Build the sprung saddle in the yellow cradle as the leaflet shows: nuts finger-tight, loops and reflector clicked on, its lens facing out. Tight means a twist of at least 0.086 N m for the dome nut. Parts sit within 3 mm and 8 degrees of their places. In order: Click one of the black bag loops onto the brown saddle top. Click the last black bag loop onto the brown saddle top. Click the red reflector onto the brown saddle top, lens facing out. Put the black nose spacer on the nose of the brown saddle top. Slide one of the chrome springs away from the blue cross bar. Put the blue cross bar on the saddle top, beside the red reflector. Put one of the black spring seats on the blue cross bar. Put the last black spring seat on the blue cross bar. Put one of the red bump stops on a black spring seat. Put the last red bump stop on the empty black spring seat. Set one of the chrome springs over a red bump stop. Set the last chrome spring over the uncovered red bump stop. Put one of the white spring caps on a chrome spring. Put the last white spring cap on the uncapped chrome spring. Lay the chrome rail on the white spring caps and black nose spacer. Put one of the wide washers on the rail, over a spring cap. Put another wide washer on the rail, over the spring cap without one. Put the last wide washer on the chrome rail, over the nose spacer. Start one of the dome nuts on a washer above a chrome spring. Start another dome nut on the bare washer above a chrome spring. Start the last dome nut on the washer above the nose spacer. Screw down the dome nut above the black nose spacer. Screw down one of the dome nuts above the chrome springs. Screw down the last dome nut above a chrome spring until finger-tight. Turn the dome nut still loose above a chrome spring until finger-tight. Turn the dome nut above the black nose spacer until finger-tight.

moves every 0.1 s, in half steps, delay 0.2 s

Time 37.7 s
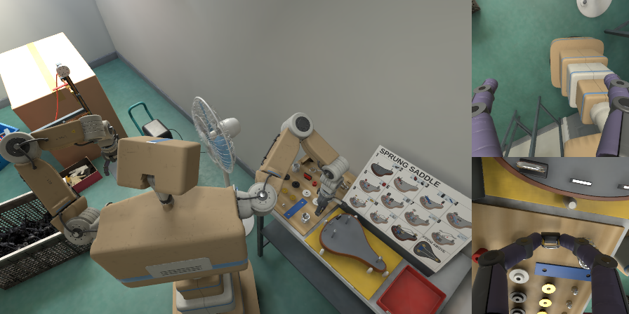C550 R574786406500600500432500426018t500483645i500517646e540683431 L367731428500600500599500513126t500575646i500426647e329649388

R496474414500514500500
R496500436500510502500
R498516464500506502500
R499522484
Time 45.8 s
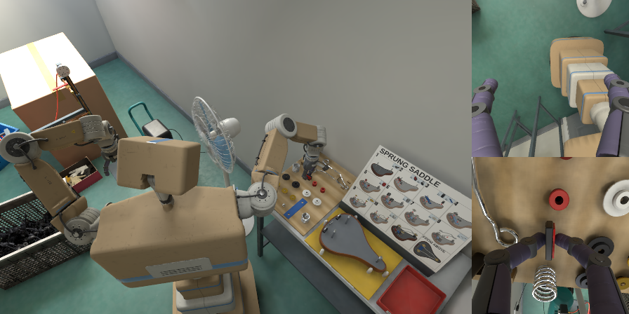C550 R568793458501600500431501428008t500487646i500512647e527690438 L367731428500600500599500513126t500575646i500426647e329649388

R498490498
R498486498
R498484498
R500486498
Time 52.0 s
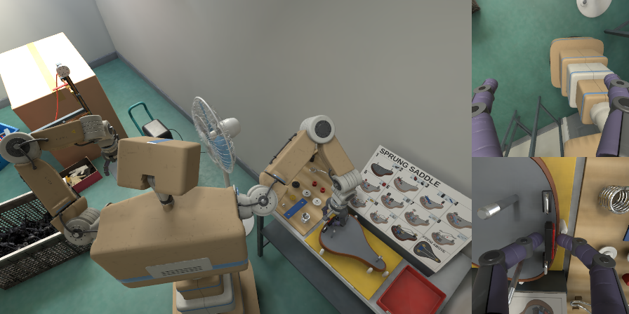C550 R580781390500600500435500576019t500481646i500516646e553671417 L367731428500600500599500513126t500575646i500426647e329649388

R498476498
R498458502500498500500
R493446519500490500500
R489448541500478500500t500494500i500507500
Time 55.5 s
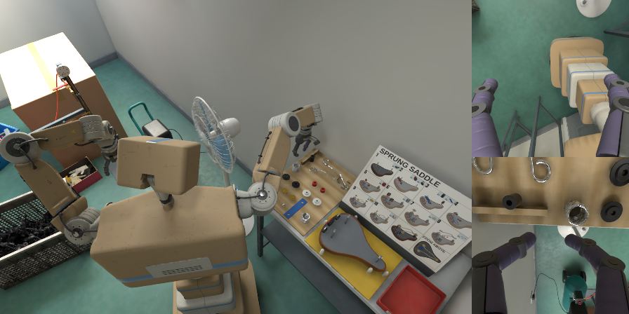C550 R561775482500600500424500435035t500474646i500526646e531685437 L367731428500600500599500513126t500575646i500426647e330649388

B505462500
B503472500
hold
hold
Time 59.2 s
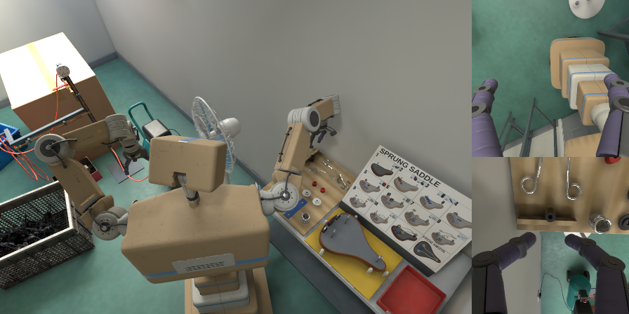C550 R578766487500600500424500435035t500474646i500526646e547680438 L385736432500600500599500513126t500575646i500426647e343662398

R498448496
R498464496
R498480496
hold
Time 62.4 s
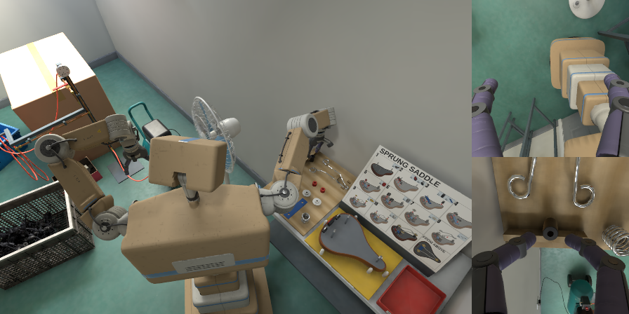C550 R579785487500600500424500435035t500474646i500526646e548692441 L385736432500600500599500513126t500575646i500426647e343662398

R498512496e504526502
R498526496e506540504
R498530496
R500524496
R500512496
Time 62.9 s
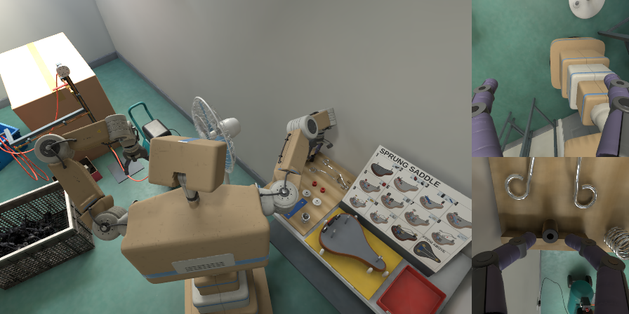C550 R578788487500600500424500435035t500474646i500526646e548696442 L385736432500600500599500513126t500575646i500426647e343662398

hold
hold
Rt500505500i500496500
hold
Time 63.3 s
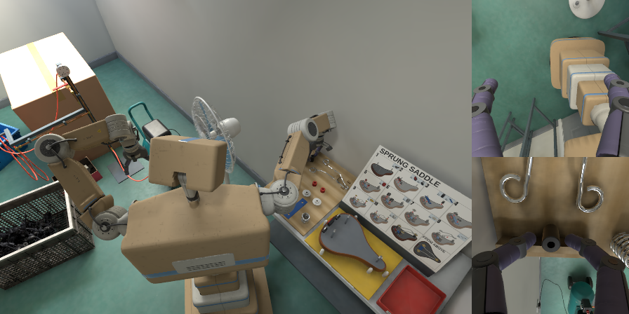C550 R579792487500600500424500435035t500474646i500526646e549699442 L385736432500600500599500513126t500575646i500426647e343662398

Rt500505500
Rt500505500i500496500
Rt500505500i500496500
Rt500505500i500496500
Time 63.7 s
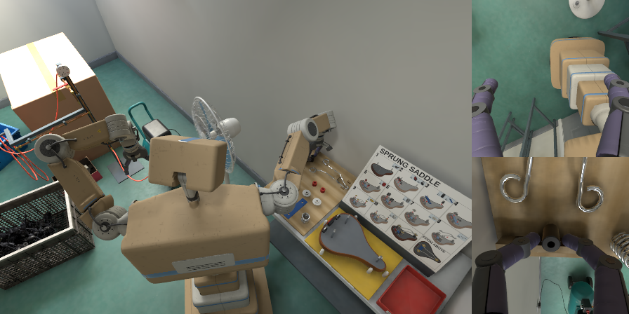C550 R579791487500600500424500435026t500480646i500522646e549699442 L385736432500600500599500513126t500575646i500426647e343662398

Rt500505500i500496500
Rt500501500i500501500
Rt500503499i500495499
Rt500506497i500490496
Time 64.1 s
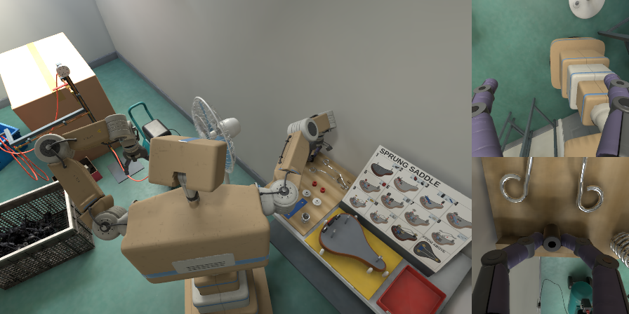C550 R579791487500600500424500435018t500485646i500519647e549699442 L385736432500600500599500513126t500575646i500426647e343662398

Rt500507497i500488496
R498492496t500507497i500488496
R498486496
R498484496
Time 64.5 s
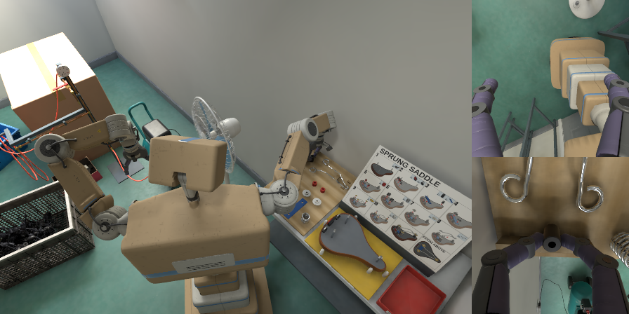C550 R579791487500600500424500435016t500485646i500518646e549699442 L385736432500600500599500513126t500575646i500426647e343662398

R498486494
R498490496
hold
R498496496
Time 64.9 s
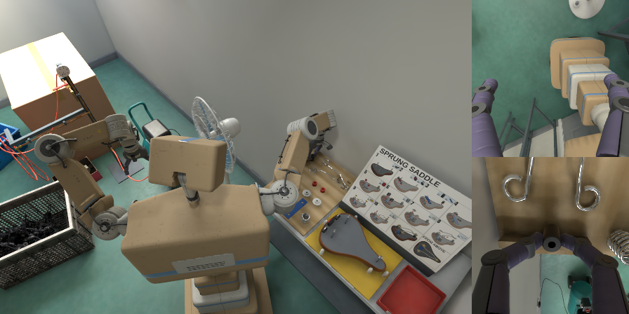C550 R579789486500600500424500435016t500485646i500518646e549698442 L385736432500600500599500513126t500575646i500426647e343662398

hold
hold
R498476496
R497456492
R502444474
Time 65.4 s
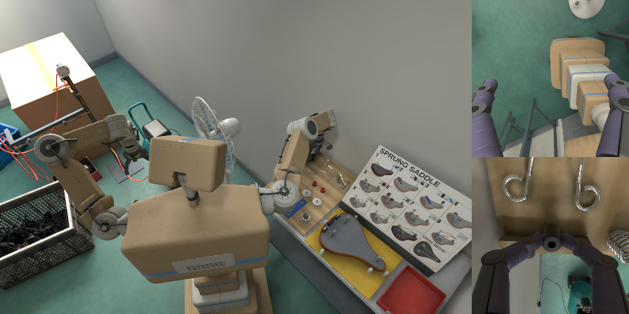C550 R579789486500600500424500435016t500485646i500518646e549697442 L385736432500600500599500513126t500575646i500426647e343662398

R510444449
R520456416
R526470390
R532476378
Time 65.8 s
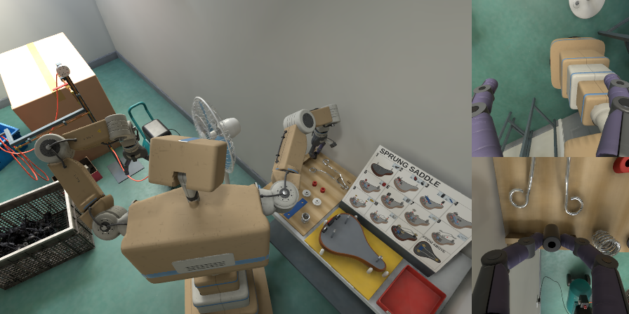C550 R581778480500600501424501435016t500485646i500518646e545688442 L385736432500600500599500513126t500575646i500426647e343662398

R532476378
R533476373
R533478375
R533478373
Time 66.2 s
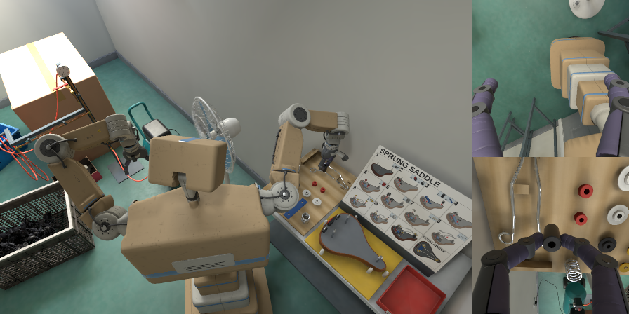C550 R587773455500600501424501435016t500485646i500518646e539681441 L385736432500600500599500513126t500575646i500426647e343662398

R532478378
R532478380
R532478378
R534476377e563478460
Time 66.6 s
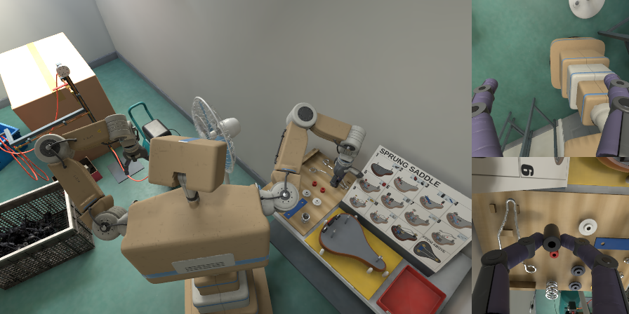C550 R594769429500600501424501435016t500485646i500518646e545678439 L385736432500600500599500513126t500575646i500426647e343662398

R534476377e566466447
R532478378e568476443
R531478376
R531476376
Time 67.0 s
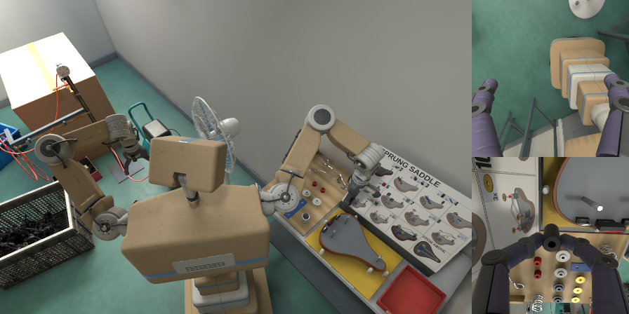C550 R602765403500600501424501435016t500485646i500518646e558674430 L385736432500600500599500513126t500575646i500426647e343662398

R532476380e561484426
R533476375e560482414
R532478378
R530480386e548502416
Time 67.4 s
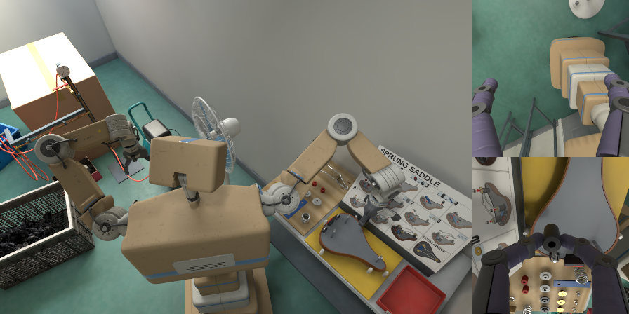C550 R609760377500600501424500435016t500485646i500518646e573671415 L385736432500600500599500513126t500575646i500426647e343663398

R529484394e540504417
R519504421
R512524447
R506530472
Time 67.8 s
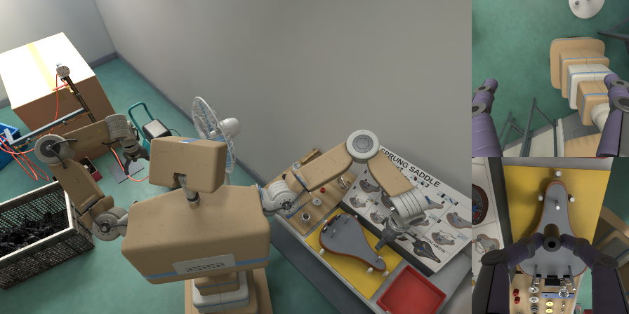C550 R615757356500600501424500435016t500485646i500518646e584670396 L385736432500600500599500513126t500575646i500426647e343663398

R501524488
R500512496
hold
hold
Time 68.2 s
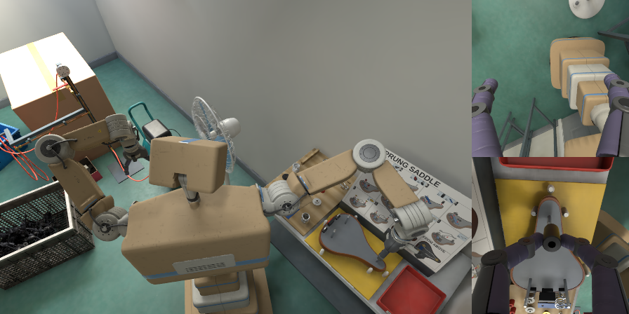C550 R616764349500600500424500435016t500485646i500518646e588675390 L385736432500600500599500513126t500575646i500426647e343663398

hold
hold
hold
R500498500
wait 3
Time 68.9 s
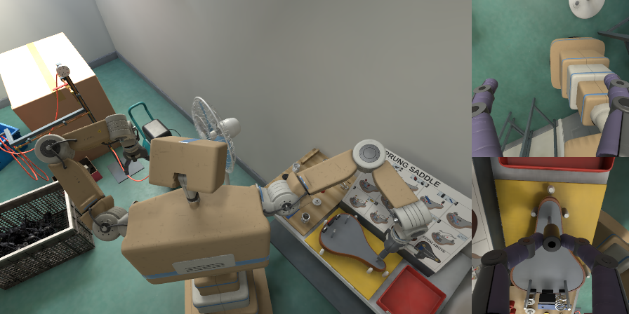C550 R617764349500600500424500435016t500485646i500518646e588675390 L385736432500600500599500513126t500575646i500426647e343663398

hold
R500498500
R500502500
R500504498
R500506498
R498508498
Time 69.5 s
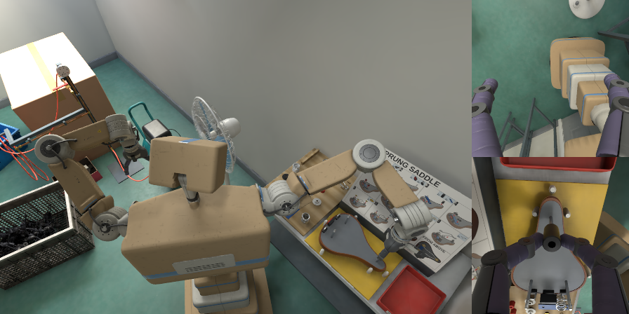C550 R617764349500600500424500435016t500485646i500518646e588675391 L385736432500600500599500513126t500575646i500426647e343663398

R498522498
R498536498
R498548498
R498548498e514540499
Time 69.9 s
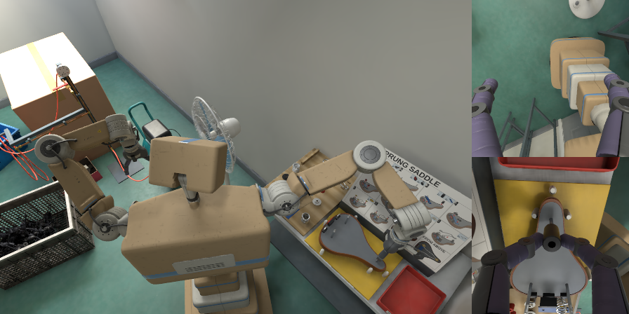C550 R617767349500600500424500435016t500485646i500518646e589677390 L385736432500600500599500513126t500575646i500426647e343663398

R500536498
R500522496
R498510498
hold
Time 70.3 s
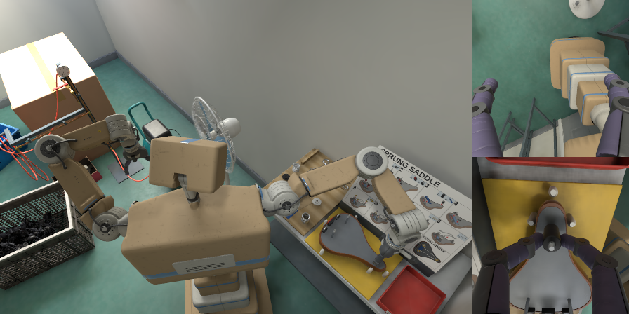C550 R617777349500600500424500435016t500485646i500518646e591684390 L385736432500600500599500513126t500575646i500426647e343663398

hold
hold
Rt500504499i500493498
Rt500489505i500508504
Rt500467507i500527505
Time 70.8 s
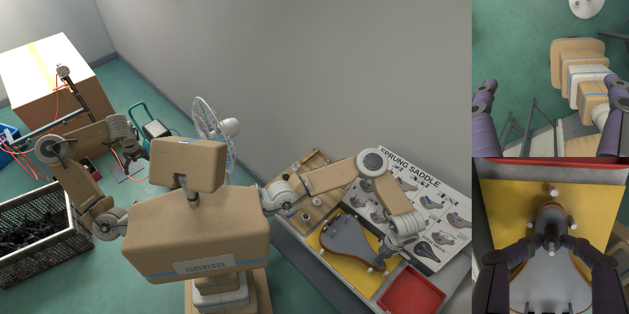C550 R617779349500600500424500435016t500485646i500518646e592684390 L385736432500600500599500513126t500575646i500426647e343663398

Rt500447501i500546503
Rt500460498i500546498
Rt500474494i500532495
Rt500489496
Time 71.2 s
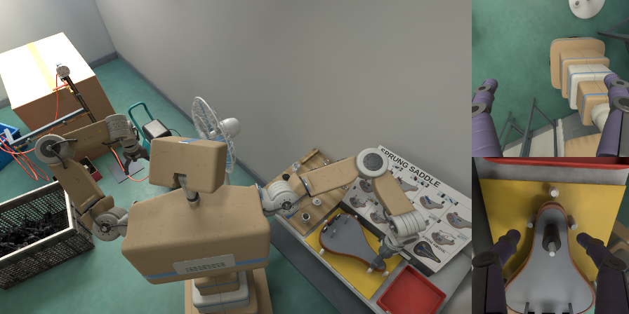C550 R617779349500600500424500435071t500453653i500541652e592684390 L385736432500600500599500513126t500575646i500426647e343663398

Rt500493498
Ri500503499
Rt500497499
R498486498
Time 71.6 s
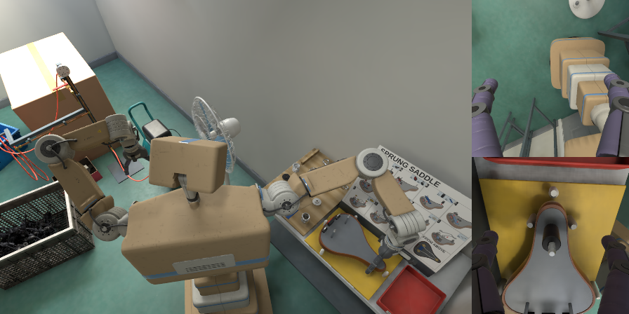C550 R617779349500600500424500435126t500426647i500573647e592684390 L385736432500600500599500513126t500575646i500426647e343663398

R496468500t500500499
R487456513t500513500i500488500
R472454534
R456462561t500511500i500489500
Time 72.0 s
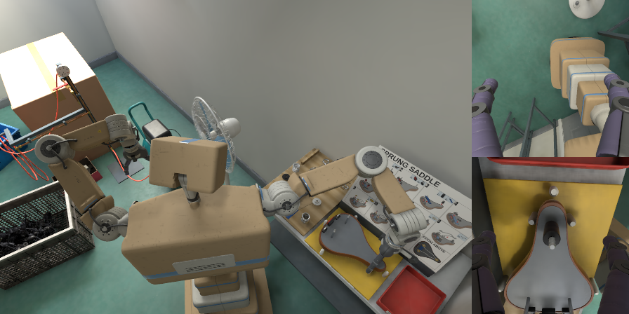C550 R617776350500600500424500435126t500425646i500574647e591683391 L385736432500600500599500513126t500575646i500426647e343663398

R438474587t500507499i500490499
R427482601t500506500i500489500
R423486606t500505500i500489500
R421486606t500506500i500488500
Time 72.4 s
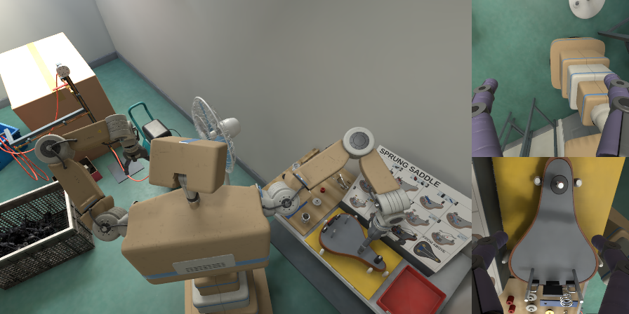C550 R609769362501600500424501435103t500440646i500560647e583674403 L385736432500600500599500513126t500575646i500426647e343663398

R425484603t500507500i500489496
R425484605t500508500i500489491
R427484601t500508500i500487485
R432490593t500508497i500493490
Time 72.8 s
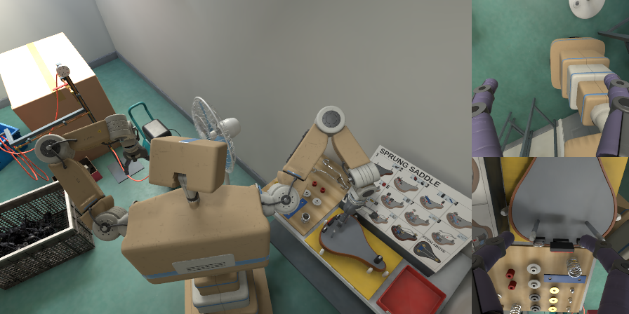C550 R591766388501600499424500435077t500449646i500543645e564668422 L385736432500600500599500513126t500575646i500426647e344663398

R442498582t500508493i500496493
R458518557t500508491i500499497
R476542532t500506492i500499498
R491558513t500504495e515538517
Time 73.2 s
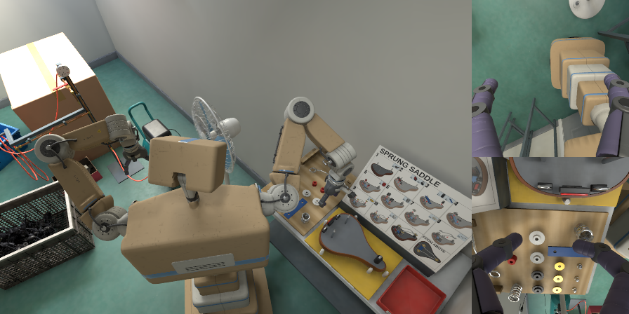C550 R577765407501600499424500435056t500460641i500532632e541667434 L384737432500600500599500513126t500575646i500426647e344662398

R498558502t500503496e527542512
R500548498t500503496
R498534498502500500500t500503497i500499499
R498516498t500501501i500495498
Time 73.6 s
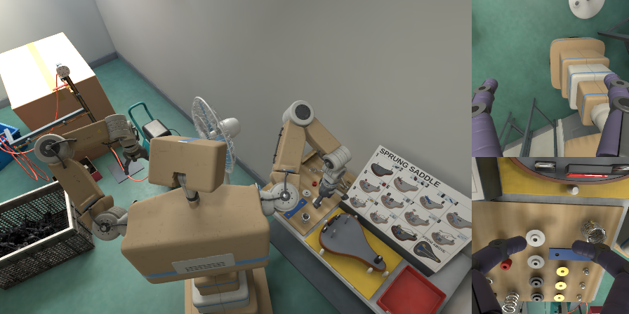C550 R575777410500600500424500435050t500465634i500532631e541675438 L385736432500600500599500513126t500575646i500426647e343662398

Rt500499500i500500499
Rt500500499i500501501
R500498498
Rt500501498
B499504500
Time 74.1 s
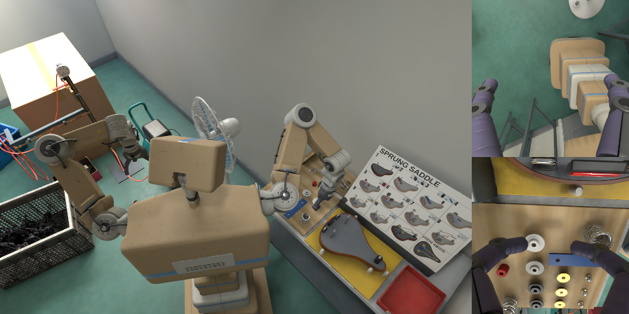C550 R575781410500600500424500435047t500467632i500530630e544679439 L385736432500600500599500513126t500575646i500426647e343662398

B495515500
B490528500
B487537500
B487539500
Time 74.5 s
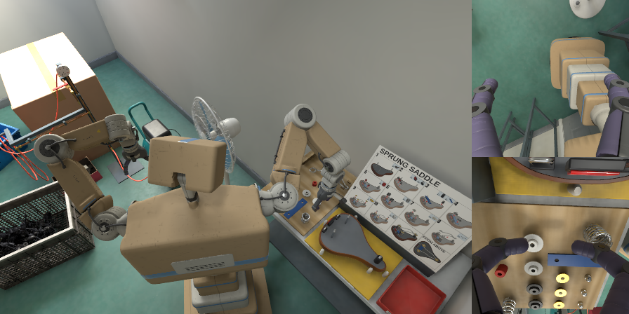C550 R574782410499600500424500435047t500468630i500531631e542679438 L383736432499600500599501513126t500575646i500426647e341662397

B489533500
B493520500
hold
hold
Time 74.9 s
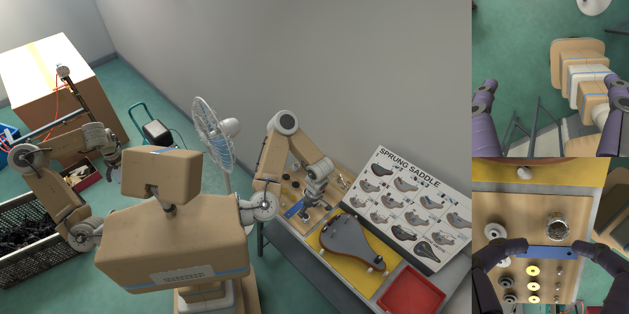C550 R558781402500600500424501435047t500468630i500531631e527679431 L367737423500600500599500513126t500575646i500426647e327662390

hold
hold
hold
hold
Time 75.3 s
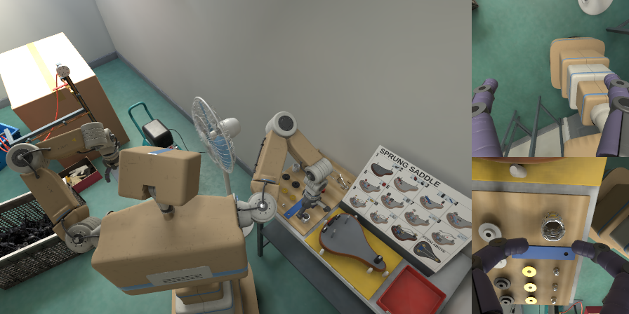C550 R558782401500600500424500435047t500468630i500531631e526679430 L367736423500600500599500513126t500575646i500426647e325662389

hold
R500498498
hold
hold
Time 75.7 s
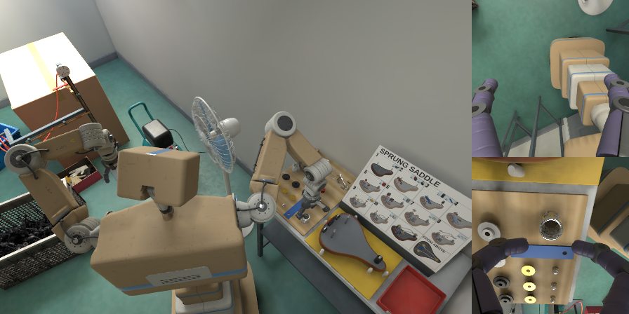C550 R557781401500600500424500435047t500468630i500531631e526679430 L366736423500600500599500513126t500575646i500426647e325662389

R498512496
R498528496
R500534496
R500534496
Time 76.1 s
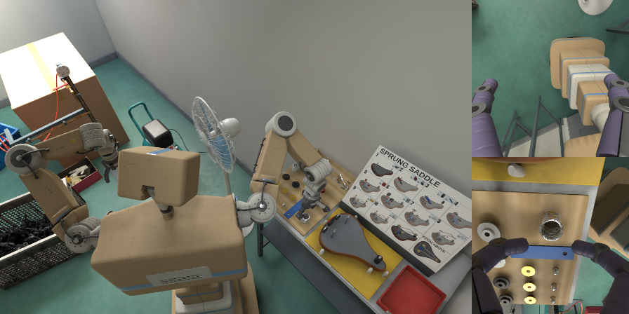C550 R557782401500600500424500435047t500468630i500531631e526680430 L366736423500600500599500513126t500575646i500426647e325662389

R500532496
R500528496
R498522498
R498516498
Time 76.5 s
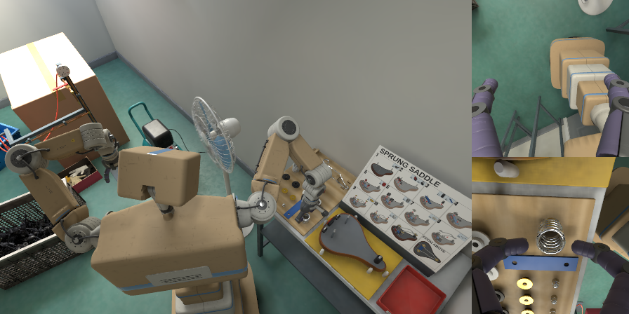C550 R557789401500600500424500435047t500468630i500531631e529687431 L366736423500600500599500513126t500575646i500426647e325662389

hold
hold
R500498498
Rt500504500i500495500
